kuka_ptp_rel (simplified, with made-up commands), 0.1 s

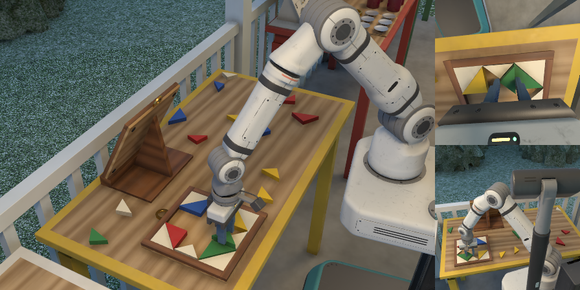R joints -43 38 111 0 31 -130, 428 340 48, 0 0 -100, 13 99 0, 33. Torso joints 505. Base. Camera 142 1140 960, 29 -75 -60, -94 -35 -1

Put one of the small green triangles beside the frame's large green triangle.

PTP_REL {A1 0.00, A2 0.09, A3 0.03, A4 0.00, A5 -0.13, A6 0.00}
GRIP(29.0)
